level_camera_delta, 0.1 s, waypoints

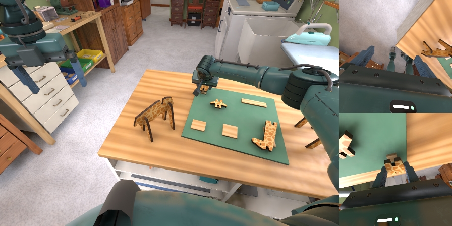R 175 449 626, 18 82 54, -95 0 32, 47. L -299 239 341, 0 100 0, 97 0 26, 110. Base. Camera 1335, 0 72 70, 100 0 0

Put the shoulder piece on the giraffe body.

R500489501501501501491 B500500500
